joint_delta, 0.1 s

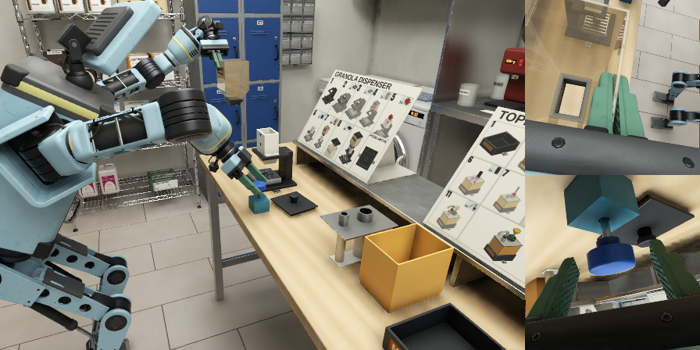R joints 145 33 -123 114 -122 84 -59, 584 -237 84, 58 -41 -71, 58 81 1, 70. L joints 133 33 -50 43 -68 111 -59, 619 269 366, 0 -74 -67, -100 -1 1, 3. Torso joints 330. Base. Camera 240 -1110 542, 34 84 -41, 93 -38 0

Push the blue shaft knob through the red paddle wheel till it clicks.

R501502500503499501501460 L500501501502501499500497
